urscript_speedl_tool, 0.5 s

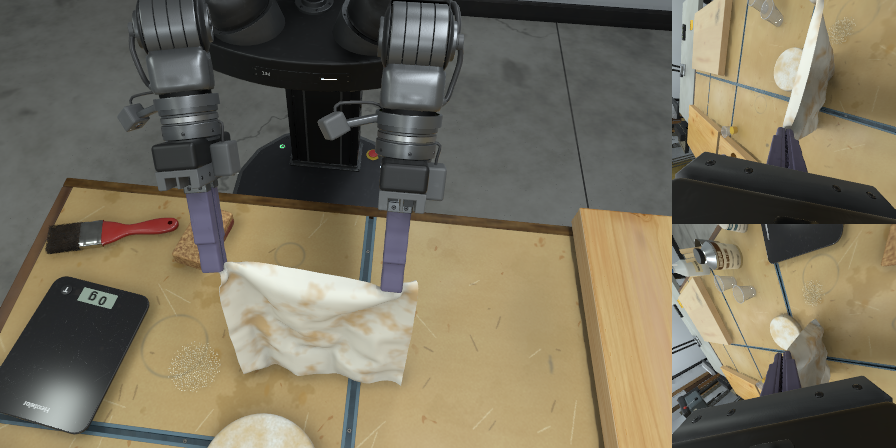R -145 548 317, 10 75 -66, 15 64 75, 2. L 63 548 291, -6 78 -62, 10 62 77, 2. Camera 1679, 0 83 56, 100 0 0

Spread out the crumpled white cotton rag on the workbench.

speedl(in_tool([0.012, 0.195, 0.014, -0.27, 0.13, -0.02]), a=5) # right
rq_move(250) # right
speedl(in_tool([0.001, 0.196, 0.020, -0.19, 0.01, -0.01]), a=5) # left
rq_move(255) # left
